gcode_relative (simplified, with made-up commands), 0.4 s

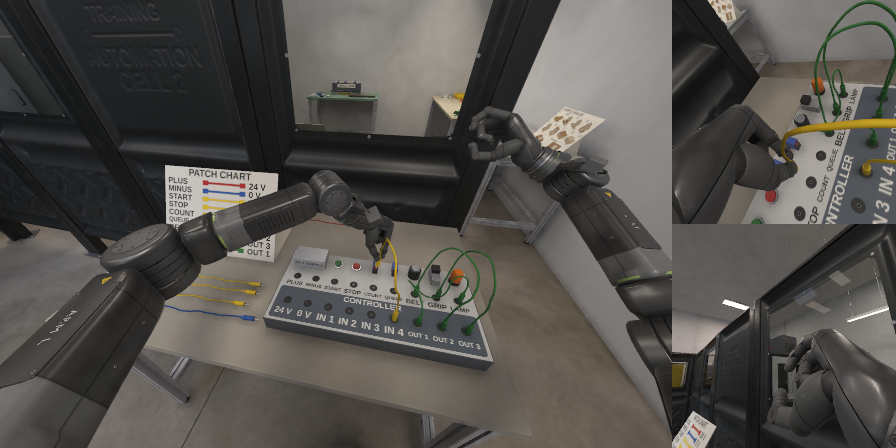R 615 -291 1231, 28 94 -20, 54 2 84, 12, tips 17 28 107, 17 67 108, 6 43 74, -10 40 66, -21 39 59. L 501 -111 985, -16 -14 -98, -58 81 -3, 0, tips 15 -36 125, 16 -53 126, 6 -45 63, -10 -43 56, -22 -42 51. Base. Head 0 34. Camera 108 -2 1382, 79 0 -61, 0 -100 0

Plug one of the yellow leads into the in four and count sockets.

T1 G91 G1 X15.7 Y-66.2 Z39.0 A6.0 B1.0 C-21.2 S12.1
T1 M100 (little) 0.1 -0.1 1.0
T2 G91 G1 X1.8 Y1.4 Z-53.9 A-0.4 B4.9 C0.4 S0.0
